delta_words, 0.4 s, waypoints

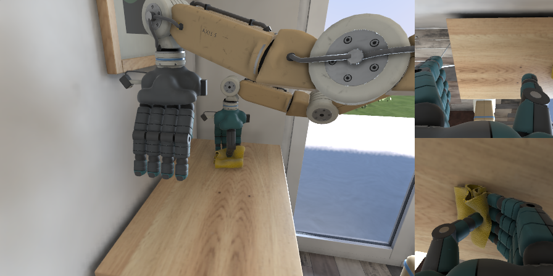R 88 424 905, 0 100 -2, -5 2 100, 6, tips 0 -15 177, 43 17 183, 14 17 183, -14 17 183, -43 17 183. L -73 227 505, 0 100 0, 20 0 98, 156, tips 0 97 180, 43 -93 183, 14 -93 183, -14 -93 183, -43 -93 183. Camera 1423, 0 38 93, 100 0 0

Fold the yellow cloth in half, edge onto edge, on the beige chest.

R left 1 down 14 away 7 tipnear 2 close 2t500498501i500501500m500501500r500501500l500501500 L right 1 tipaway 0
